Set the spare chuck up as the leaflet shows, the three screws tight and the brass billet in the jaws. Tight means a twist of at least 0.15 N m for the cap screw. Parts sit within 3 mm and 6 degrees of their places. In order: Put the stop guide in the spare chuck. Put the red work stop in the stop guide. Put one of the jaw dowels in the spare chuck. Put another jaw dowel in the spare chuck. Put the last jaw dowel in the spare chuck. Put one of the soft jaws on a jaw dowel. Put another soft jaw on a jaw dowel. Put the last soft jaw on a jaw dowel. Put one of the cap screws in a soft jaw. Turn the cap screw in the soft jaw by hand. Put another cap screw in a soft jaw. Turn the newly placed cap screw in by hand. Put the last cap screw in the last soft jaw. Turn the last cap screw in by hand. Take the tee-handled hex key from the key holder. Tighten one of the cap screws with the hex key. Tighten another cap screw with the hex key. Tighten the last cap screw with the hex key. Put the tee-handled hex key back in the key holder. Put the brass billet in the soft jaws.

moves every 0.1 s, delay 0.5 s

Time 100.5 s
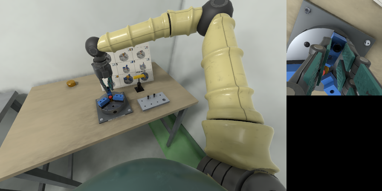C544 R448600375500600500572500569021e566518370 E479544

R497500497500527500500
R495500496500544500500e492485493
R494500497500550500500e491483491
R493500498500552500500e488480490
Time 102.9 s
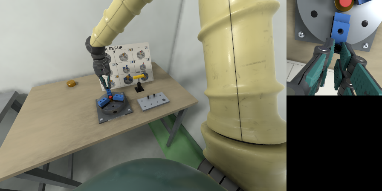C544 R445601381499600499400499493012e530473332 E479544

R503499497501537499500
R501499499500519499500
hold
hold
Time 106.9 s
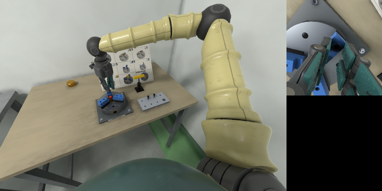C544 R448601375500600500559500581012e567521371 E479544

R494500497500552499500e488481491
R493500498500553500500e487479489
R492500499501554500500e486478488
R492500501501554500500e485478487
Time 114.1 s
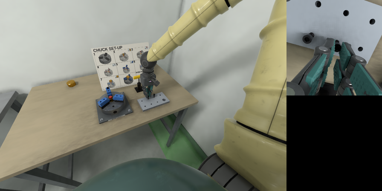C544 R508617378500600500408500460011e580476331 E479544

R499464499500482500500e530503490
R496467499499473500500e530508496
R493471497499467499500e526512501
R489474495500464499500e522513504
R486475493500463500500e517512506
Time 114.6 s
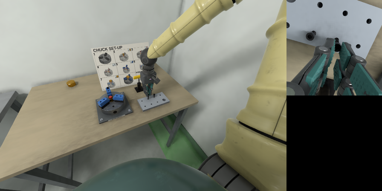C544 R508610378500600501411500455011e585474328 E479544

R483479491500462500500e511512509
R480483490499462500500e505512512
R478487489499463500500e500511514
R476489488500464500500e497510515
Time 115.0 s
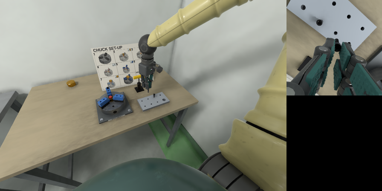C544 R505596377500600500440500420011e596478327 E479544

R475492487500463500500
R474495487499463500500
R474498487499463501500
R474499487500463501500e489512518
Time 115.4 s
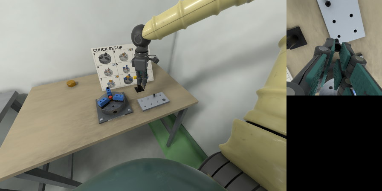C544 R497588373500600500493500400011e599483331 E479544

R475500487500464501500e487512519
R474501486500464500500e485511518
R474501486500463500500
R474500487499463500500
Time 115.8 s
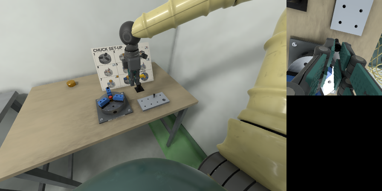C544 R486586367501600500548500412011e595487338 E479544

R474499487499463501500
R474500486500463501500e482512517
R475501487500463500500e481513518
R475502487500463500500e479513517
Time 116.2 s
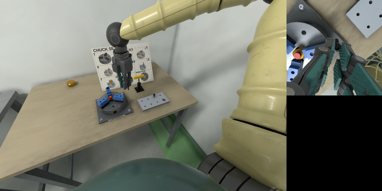C544 R474586361501600501587500451011e588491346 E479544

R474502487499463500500
R474502487499463500500
R473503487500465501500
R472505486500468501500e474513514
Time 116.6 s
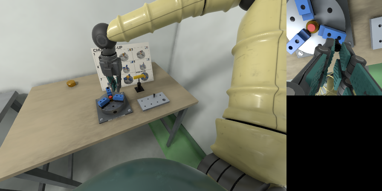C544 R463586356501600500600499505011e579496353 E479544

R477509488500478500500
R485512492500490500500
R493510496500497501500
R498506498
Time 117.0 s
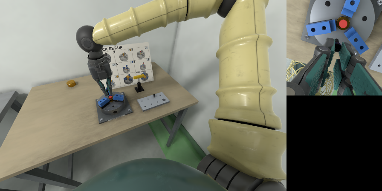C544 R452587350501600500582500557011e568500359 E479544

hold
hold
hold
hold
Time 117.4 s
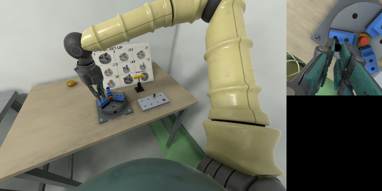C544 R445591347500600500569500573011e560504363 E479544

R501500501500494500500
R501500501500487500500
R501501502500485500500
R501501502500486500500
R501500501500486500500e502510506
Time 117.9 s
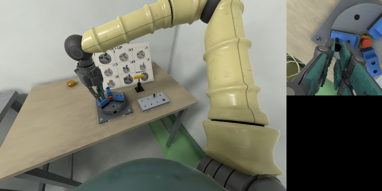C544 R445592346500600500569500573011e560504363 E479544

R501499501500486500500
R500500501500491500500
R500501500
R499503499
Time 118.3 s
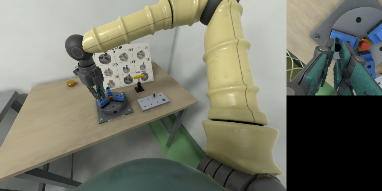C544 R445592347500600500555500584011e561507364 E479544

R500504500
R500504500
R500503500
R500504500
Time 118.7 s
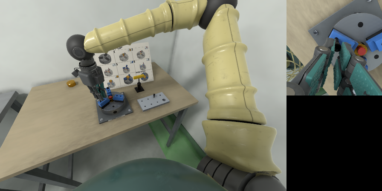C544 R445592348500600500541500591011e562509366 E479544

R500504500
hold
hold
hold
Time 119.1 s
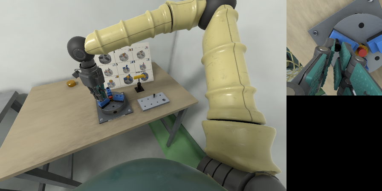C544 R445594348500600500541500591011e561510366 E479544

R500505499
R500511499
R500511500
R500508500
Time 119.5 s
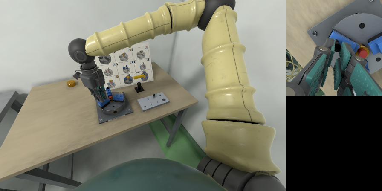C544 R445595348500600500541500591011e561510366 E479544

R500506500
R500504500500504500500
R499502498500522500500e496494496
R497502496500541499500
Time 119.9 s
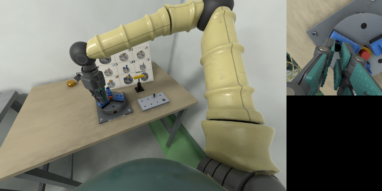C544 R446598348500600500541500591011e561511367 E479544

R496502496500551499500
R495502497500554499500e487475484
R494502498500555500500e486476483
R493502499500556500500e484473480
